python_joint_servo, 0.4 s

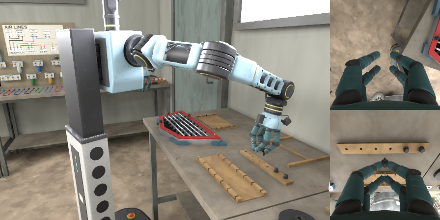R joints 40 87 -61 83 -86 83 -75, 335 -541 83, -24 8 -97, -34 -94 0, 7, tips 19 -11 130, 19 12 131, -19 4 131, -19 -6 131. L joints 79 79 -86 120 -95 85 -49, 398 321 163, 0 0 -100, 0 -100 0, 20, tips 19 18 131, 19 -18 131, -19 -18 131, -19 18 131. Torso joints 738. Base. Camera -405 -937 467, 59 76 -29, 79 -62 -2
right.servo_j([0.694, 1.523, -1.060, 1.456, -1.502, 1.446, -1.314])
right.gripper.move(0.007)
right.move_thumb(0.019, -0.011, 0.130)
right.move_index(0.019, 0.012, 0.131)
right.move_middle(-0.019, 0.004, 0.131)
right.move_ring(-0.019, -0.006, 0.131)
left.servo_j([1.383, 1.375, -1.507, 2.090, -1.662, 1.484, -0.854])
left.gripper.move(0.020)
left.move_thumb(0.019, 0.018, 0.131)
left.move_index(0.019, -0.018, 0.131)
left.move_middle(-0.019, -0.018, 0.131)
left.move_ring(-0.019, 0.018, 0.131)
torso.move(0.738)
base.move(0.000, 0.000, 0.000)

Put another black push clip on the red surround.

right.servo_j([0.661, 1.582, -1.062, 1.857, -1.521, 1.394, -0.966])
right.gripper.move(0.000)
right.move_thumb(0.019, -0.001, 0.126)
right.move_index(0.019, -0.006, 0.123)
right.move_middle(-0.019, -0.014, 0.120)
right.move_ring(-0.019, 0.011, 0.121)
left.move_thumb(0.018, 0.019, 0.131)
left.move_index(0.019, -0.019, 0.131)
left.move_ring(-0.019, 0.019, 0.131)
